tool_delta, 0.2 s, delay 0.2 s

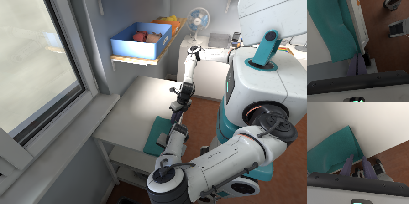R 120 730 642, -17 99 0, 80 14 58, 34. L 38 746 408, -20 97 13, 86 24 -44, 3. Base. Camera 1545, -2 66 75, 100 2 0

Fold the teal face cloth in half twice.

R499499512500500500504 L500500501500500500502 B500500500
